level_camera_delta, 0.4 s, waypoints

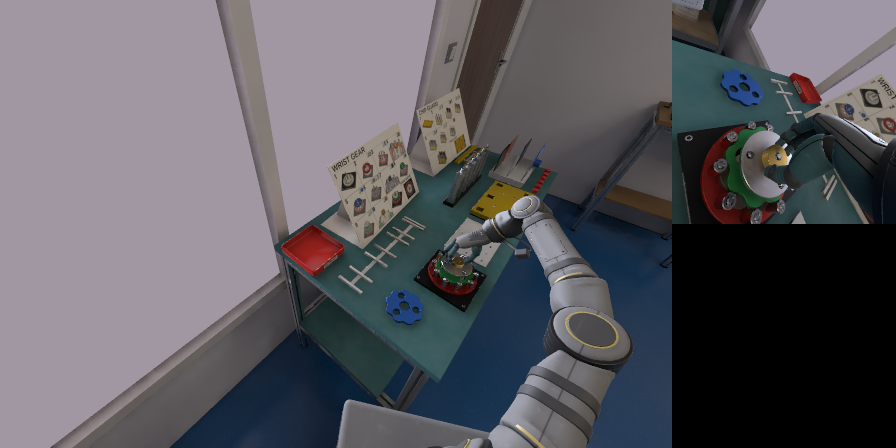R 351 593 485, 1 100 1, -98 0 22, 25, tips 13 21 104, 19 59 106, 3 58 105. Base. Camera 1482, 0 68 73, 100 0 0

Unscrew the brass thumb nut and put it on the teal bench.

R501500501499556500506t501496500i500504500m500504500
